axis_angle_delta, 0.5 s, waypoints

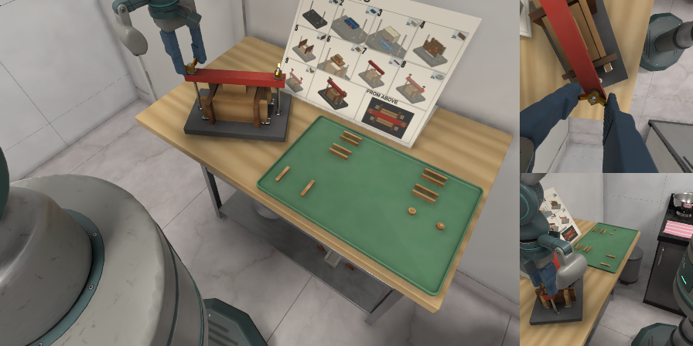R 554 178 968, -1 0 -100, -93 38 0, 42. Camera 47 -293 1412, 53 29 -80, 43 -90 -5

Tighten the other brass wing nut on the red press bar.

position: 1.2 1.1 -0.1; rotation: 0.01 -0.01 -1.00 39.7; gripper: 3.6
